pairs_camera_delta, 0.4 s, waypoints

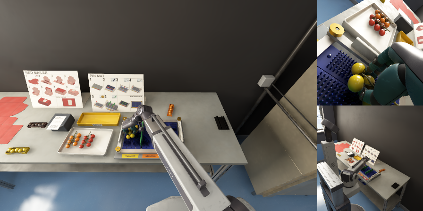R -189 183 891, 0 70 71, -100 -1 0, 21, tips 15 25 121, 24 60 122, 7 61 123, -8 29 66, -17 31 59. Base. Head 1 46. Camera 832, 0 -70 -72

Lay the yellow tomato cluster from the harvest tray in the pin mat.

position x=+0 y=+0 z=+0 grip=+2 thumb thumb_x=+0 thumb_y=-1 thumb_z=+0 index index_x=+0 index_y=+1 index_z=+0 middle middle_x=+0 middle_y=+1 middle_z=+0 ring ring_x=-1 ring_y=+0 ring_z=+0 little little_x=-1 little_y=+0 little_z=+0 | base forward=+0 left=+0 turn_left=+0.0 | head pan=+0.1 tilt=+0.0
